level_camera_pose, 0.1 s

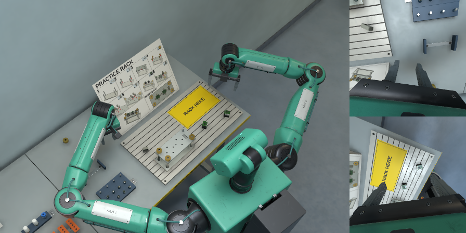R 283 1422 1173, -1 100 0, 97 1 -24, 110. L -226 1494 909, 1 100 -1, -88 0 -48, 42. Base. Camera 1616, 4 82 57, 100 -4 0
R571856543499600500597501476110 L444873477501600499412500452042 B500500500

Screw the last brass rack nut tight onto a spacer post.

L431873481501600500423500436042
